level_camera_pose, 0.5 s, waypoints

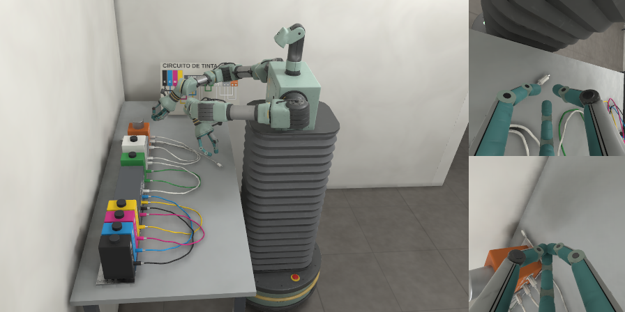R -373 1082 1938, -67 74 -7, 74 67 7, 0, tips 0 -6 147, 6 4 147, -6 4 147. L -50 1113 1675, 46 77 -45, 55 -64 -53, 24, tips 0 20 147, 17 -10 147, -17 -10 146. Base. Camera 1181, 3 56 83, 100 -4 0
R407771734433574493574567507000t500500500i500500500m500500500 L487778669546577455555436447024t500500500i500500500m500500500 B500500500

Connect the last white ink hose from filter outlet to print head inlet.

R392789711433562459553579532000t500510494i487493492m512493492 L487778669546577455555436447023i500499500
